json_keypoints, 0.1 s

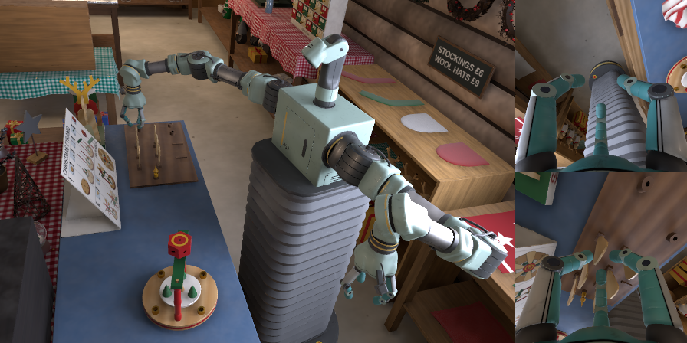R 426 -693 134, 0 0 -100, -98 21 0, 29, tips 0 -22 146, 20 11 147, -19 11 146. L 223 493 310, 1 -1 -100, 99 -11 1, 55, tips 0 36 147, 31 -18 147, -30 -18 147. Base. Camera 798 874 1066, -44 -68 -59, -87 48 10
{"right": {"points": [426.6, -693.0, 253.9, 450.2, -697.7, 133.9, 402.6, -687.6, 134.0], "thumb": [0.0, -22.4, 146.4], "index": [19.6, 11.2, 146.8], "middle": [-18.9, 11.1, 146.2]}, "left": {"points": [221.5, 494.5, 430.0, 260.1, 489.2, 310.5, 185.6, 497.5, 309.6], "thumb": [0.0, 35.6, 146.8], "index": [31.0, -17.7, 146.7], "middle": [-30.4, -17.5, 146.5]}, "base": [0.0, 0.0, 0.000]}

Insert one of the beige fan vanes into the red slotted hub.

{"right": {"points": [427.2, -689.5, 225.4, 451.5, -694.6, 105.5, 404.2, -684.6, 105.3], "thumb": [0.0, -22.2, 146.5], "index": [19.0, 11.1, 146.2], "middle": [-19.2, 11.4, 146.3]}, "left": {"points": [221.8, 494.3, 430.1, 260.1, 488.9, 310.6, 186.2, 497.2, 309.6], "thumb": [0.0, 36.2, 146.0], "index": [30.1, -18.0, 145.9], "middle": [-30.1, -17.4, 145.9]}, "base": [0.0, 0.2, 0.000]}
